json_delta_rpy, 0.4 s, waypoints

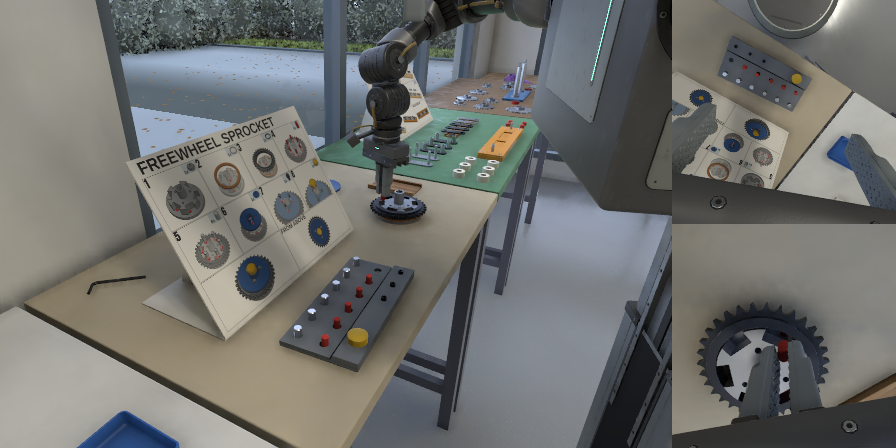R 378 -413 942, 0 0 -100, 72 -69 0, 9. L 316 16 1345, 0 0 -100, 0 100 0, 110. Base. Camera 296 588 1358, 17 -87 -45, -98 -19 0

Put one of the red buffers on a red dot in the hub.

{"right": {"position": {"x": -0.2, "y": 0.1, "z": -19.1}, "grip": 0.00}, "left": {"position": {"x": 0.3, "y": 0.2, "z": -0.1}}, "base": {"forward": -0.1, "left": 0.0, "turn_left": 0.0}}
